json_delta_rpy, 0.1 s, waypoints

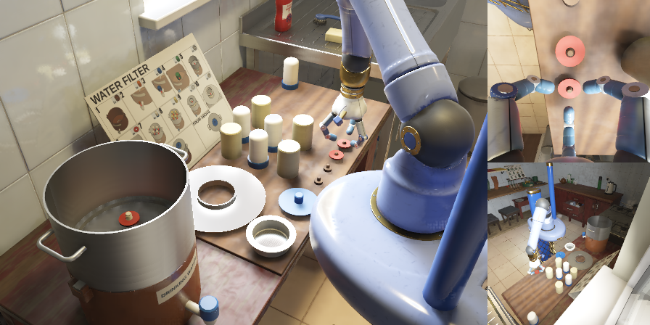R 387 -303 34, 0 0 -100, 96 -29 0, 47, tips 0 -32 132, 27 16 132, -27 16 133. Base. Camera -144 671 805, 54 -57 -62, -73 -68 -1

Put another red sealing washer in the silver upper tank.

{"arm": {"position": {"x": 0.1, "y": 0.0, "z": -8.2}, "rotation": {"roll": 0.0, "pitch": -0.1, "yaw": 0.0}, "grip": 0.34, "thumb": {"thumb_x": 0.0, "thumb_y": -0.6, "thumb_z": 0.0}, "index": {"index_x": -0.9, "index_y": -0.8, "index_z": -0.2}, "middle": {"middle_x": 0.9, "middle_y": -0.8, "middle_z": -0.2}}, "base": {"forward": 0.0, "left": 0.1, "turn_left": 0.0}}
